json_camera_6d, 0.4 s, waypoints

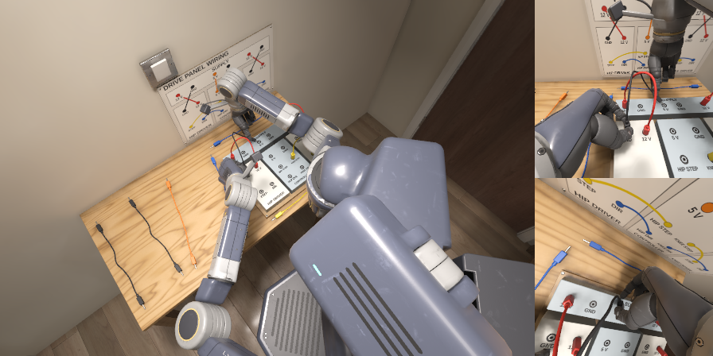R -68 -147 1073, 37 78 51, -28 -42 86, 7, tips 15 31 123, 16 63 124, 7 43 73, -10 41 66, -22 39 59. L -75 -34 993, 36 -5 93, 81 52 -29, 2, tips 16 -34 124, 16 -57 126, 6 -45 64, -11 -43 56, -22 -41 51. Base. Camera 957, -3 -45 -89
{"right": {"position": [-0.068, -0.147, 1.073], "rotation": [-0.884, 0.463, -0.064, -0.285, -0.423, 0.860], "gripper": 0.007, "thumb": [0.015, 0.031, 0.123], "index": [0.016, 0.063, 0.124], "middle": [0.007, 0.043, 0.073], "ring": [-0.010, 0.041, 0.066], "little": [-0.022, 0.039, 0.059]}, "left": {"position": [-0.075, -0.034, 0.993], "rotation": [0.466, -0.856, -0.225, 0.806, 0.516, -0.291], "gripper": 0.002, "thumb": [0.016, -0.034, 0.124], "index": [0.016, -0.057, 0.126], "middle": [0.006, -0.045, 0.064], "ring": [-0.011, -0.043, 0.056], "little": [-0.022, -0.041, 0.051]}, "base": [0.000, 0.000, 0.000]}

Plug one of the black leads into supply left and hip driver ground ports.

{"right": {"position": [-0.062, -0.141, 1.079], "rotation": [-0.917, 0.398, 0.039, -0.195, -0.530, 0.825], "gripper": 0.002, "thumb": [0.015, 0.033, 0.125], "index": [0.016, 0.063, 0.126], "middle": [0.007, 0.043, 0.074], "ring": [-0.010, 0.040, 0.066], "little": [-0.021, 0.039, 0.060]}, "left": {"position": [-0.075, -0.034, 0.993], "rotation": [0.466, -0.856, -0.225, 0.806, 0.516, -0.291], "gripper": 0.000, "thumb": [0.016, -0.041, 0.122], "index": [0.017, -0.048, 0.123], "middle": [0.006, -0.045, 0.064], "ring": [-0.011, -0.043, 0.056], "little": [-0.021, -0.041, 0.052]}, "base": [0.000, 0.000, 0.000]}
